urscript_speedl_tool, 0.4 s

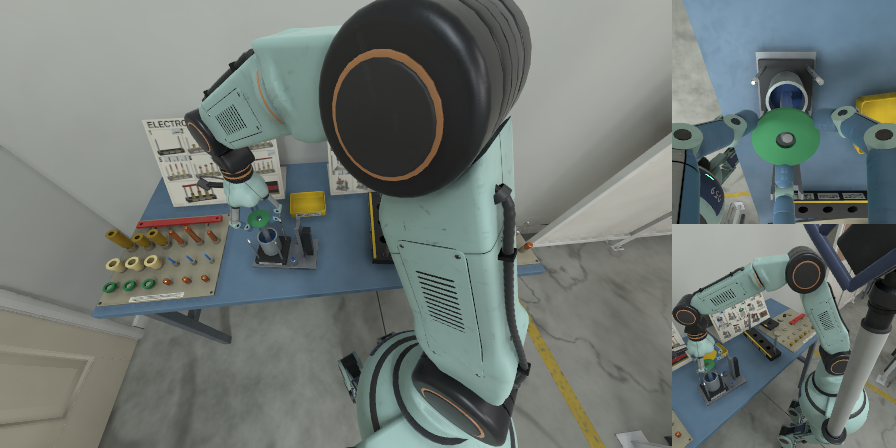R -201 462 350, -2 100 0, 54 1 84, 52, tips 0 -33 146, 31 18 146, -29 18 146. Base. Head -24 54. Camera 1520, 0 81 58, 100 0 0

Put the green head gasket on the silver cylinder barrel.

speedl(in_tool([0.002, -0.003, 0.035, 0.00, 0.00, 0.00]), a=5)
rq_move(188)
set_thumb([0.000, 0.000, 0.000])
set_index([0.000, 0.000, 0.000])
set_middle([0.000, 0.000, 0.000])
set_base([0.000, 0.000, 0.000])
set_head([0.00, 0.00])
